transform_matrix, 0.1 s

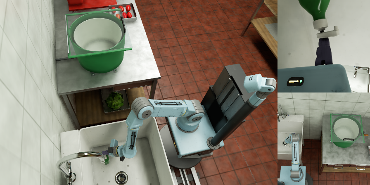R 659 83 715, 80 -26 -54, 31 95 0, 0. Base. Camera 606 542 2151, -16 -51 -85, -97 23 5
matrix: -0.511 0.309 0.802 0.659 0.170 0.951 -0.258 0.083 -0.842 0.005 -0.539 0.715; gripper: 0.000
base: 0.000 0.000 0.000

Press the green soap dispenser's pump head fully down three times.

matrix: -0.529 0.306 0.791 0.659 0.170 0.952 -0.255 0.083 -0.831 -0.001 -0.556 0.711
